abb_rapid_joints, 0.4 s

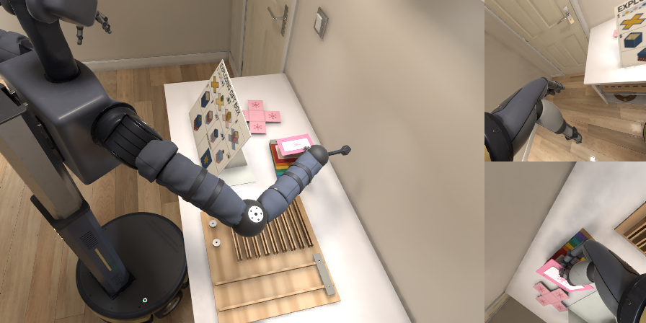R joints 30 61 -29 77 87 -58 121, 612 -429 113, 65 69 -30, -4 -37 -93, 0, tips 15 41 124, 23 53 125, 6 52 125, -10 43 56, -22 42 51. L joints 61 124 -41 142 101 -58 30, 317 374 342, 0 0 -100, -100 0 0, 96, tips 15 12 123, 21 -106 124, 4 -106 125, -13 -107 122, -28 -104 102. Torso joints 720. Base. Camera -168 -729 1002, 50 38 -78, 66 -75 6
T_ROB_R: MoveAbsJ [29.8,61.4,-29.3,77.4,87.1,-57.9,120.9], vmax, fine, tool0;
T_ROB_R: g_MoveTo 0.0;
T_ROB_R: Set_thumb [15.0,41.4,123.6];
T_ROB_R: Set_index [22.7,52.8,124.9];
T_ROB_R: Set_middle [5.6,51.9,124.8];
T_ROB_R: Set_ring [-9.8,42.9,55.7];
T_ROB_R: Set_little [-21.9,41.9,50.9];
T_ROB_L: MoveAbsJ [60.6,124.3,-40.7,142.1,101.3,-58.4,30.0], vmax, fine, tool0;
T_ROB_L: g_MoveTo 96.0;
T_ROB_L: Set_thumb [15.0,12.0,123.1];
T_ROB_L: Set_index [21.1,-105.6,124.2];
T_ROB_L: Set_middle [4.0,-106.2,125.3];
T_ROB_L: Set_ring [-12.6,-106.9,121.5];
T_ROB_L: Set_little [-28.1,-104.4,102.2];
Set_torso [720.2];
Set_base [0.0,0.0,0.0];

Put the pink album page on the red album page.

T_ROB_R: MoveAbsJ [37.4,55.7,-32.5,71.6,86.3,-67.2,126.9], vmax, fine, tool0;
T_ROB_R: Set_thumb [16.2,60.5,115.5];
T_ROB_R: Set_index [21.4,42.9,121.0];
T_ROB_R: Set_middle [5.2,41.7,119.5];
T_ROB_R: Set_ring [-9.9,43.0,55.4];
T_ROB_R: Set_little [-21.6,41.9,50.9];
T_ROB_L: MoveAbsJ [60.7,124.3,-40.7,142.1,101.4,-58.4,29.9], vmax, fine, tool0;
Set_base [0.0,-0.2,0.0];
